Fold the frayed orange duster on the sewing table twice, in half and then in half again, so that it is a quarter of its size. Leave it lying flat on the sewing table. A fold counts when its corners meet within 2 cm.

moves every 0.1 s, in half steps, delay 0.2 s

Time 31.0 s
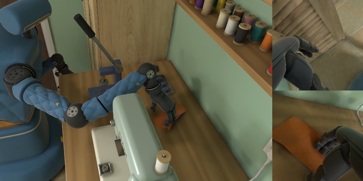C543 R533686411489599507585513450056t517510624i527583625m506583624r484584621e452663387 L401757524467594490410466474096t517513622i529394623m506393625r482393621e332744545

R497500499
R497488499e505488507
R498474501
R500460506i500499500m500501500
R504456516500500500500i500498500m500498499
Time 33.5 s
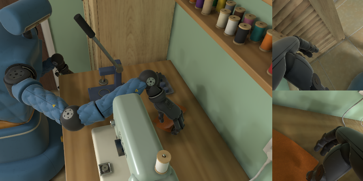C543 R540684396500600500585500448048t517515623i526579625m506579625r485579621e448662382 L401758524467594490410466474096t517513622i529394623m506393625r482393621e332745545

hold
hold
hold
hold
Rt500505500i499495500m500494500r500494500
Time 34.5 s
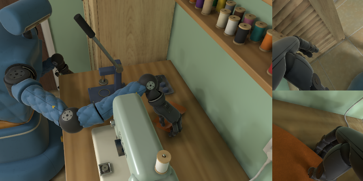C543 R540687396500600500585500448024t517526623i525566625m506566625r486566621e448663382 L401757524467594490410466474096t517513622i529394623m506393625r482393621e332745545

Rt500508500i499495500m500494500r500495500
Rt501512496i499491497m500495498r501493500
Rt503525489i498481493m500489496r501491500
Rt504529485i498479491m500488495r501492500
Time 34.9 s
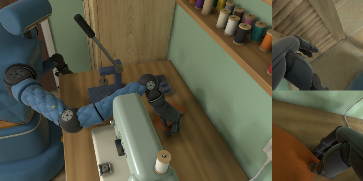C543 R540687396500600500585500448004t517537623i524557624m506558625r486558621e448663382 L401757524467594490410466474096t517513622i529394623m506393625r482393621e332745545

Rt503523489i499484493m500491496
Rt503521491i499486494m500492497
Rt502518493i499487495
Rt502513495i499489496m500493498r500499500
Rt501510497i499491497m500494498
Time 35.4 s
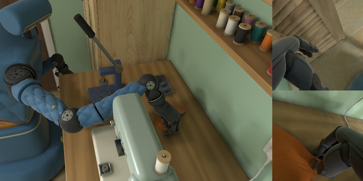C543 R540687396500600500585500448000t517538622i524554624m506555624r487550621e448663382 L401757524467594490410466474096t517513622i529394623m506393625r482393621e332745545

R498496501t501507498i500495498m500498499r500502500
R500496500t500493501i501509501m500511501r499515502
R504494499t500478501i502520501m500521500r498525501
R503494497t500472501i502524501m500525500r498526500
R504490499i502522500m500518500
R502484499m500510500r499510499
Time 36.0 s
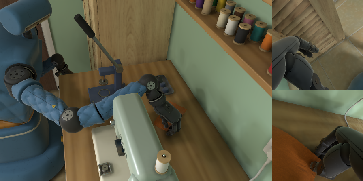C543 R541686395500600500585500448025t517526623i525566625m506569625r486567623e449663382 L401757524467594490410466474096t517513622i529394623m506393625r482393621e332745545

R502474499r499507499
R499462498
R496458508501500502500
R491462522501500504500
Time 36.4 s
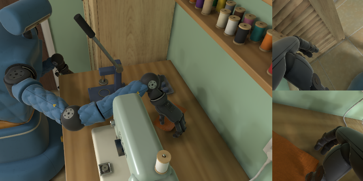C543 R542683395500600500585500448057t517510623i527583625m506583625r484582621e450660384 L401757524467594491410466474096t517513622i529394623m506393625r482393621e332745545

R487474541503500507500
R480482556506500511500
R478488566507500512500
R479490563507500512500
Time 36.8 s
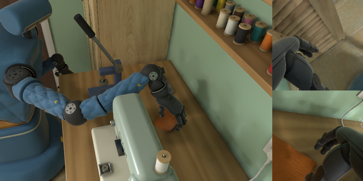C543 R540677401496600502585505448057t517510623i527583625m506583625r484584621e453657389 L401757524467594491410466474096t517513622i529394623m506393625r482393621e332745545

R483492547505500509500
R491494521
hold
hold
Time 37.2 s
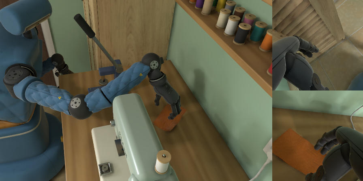C543 R536675413488599507584513448057t517510623i527583625m506583625r484584621e455657393 L401758524467594491410466474096t517513622i529394623m506393625r482393621e332745545

R506506493497494493500t500506501i500495500m500495500r500495500
R517514487493488486500e489512481
R519522482492486484500t500501500i500499500m500499500
R514526486492488484500t500508499i500497499m500498499r500498500
